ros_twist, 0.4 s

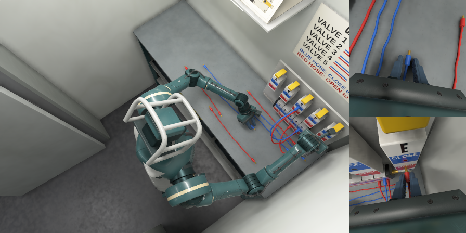R 697 -204 234, 60 3 -80, 24 -96 14, 11. L 519 20 17, 19 -55 -82, -94 -33 0, 24. Base. Camera 104 -274 1393, 1 36 -93, 93 -34 -12

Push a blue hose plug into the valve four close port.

right_twist: {linear: {x: 0.038, y: 0.010, z: -0.001}, angular: {x: 0.00, y: 0.00, z: 0.00}}
right_gripper: {position: 0.000}
left_twist: {linear: {x: 0.000, y: 0.000, z: -0.008}, angular: {x: 0.00, y: 0.00, z: 0.00}}
left_gripper: {position: 0.000}
cmd_vel: {linear: {x: -0.001, y: 0.000}, angular: {z: -0.001}}
